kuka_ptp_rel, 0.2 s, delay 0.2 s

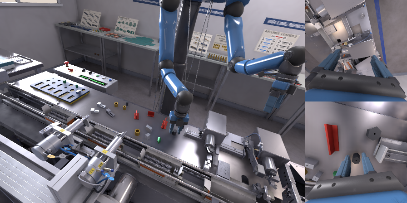R joints -1 15 78 0 -93 14, 531 -205 926, 0 0 -100, 22 97 0, 35. L joints -5 39 87 0 -113 29, 661 161 1185, 21 -2 -98, -38 92 -10, 94. Torso joints 845. Base. Camera 1059 -518 1523, -78 23 -58, 20 97 12

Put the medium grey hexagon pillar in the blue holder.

R: PTP_REL {A1 0.03, A2 0.03, A3 -0.14, A4 0.01, A5 0.11, A6 -0.03}
R: GRIP(0.0)
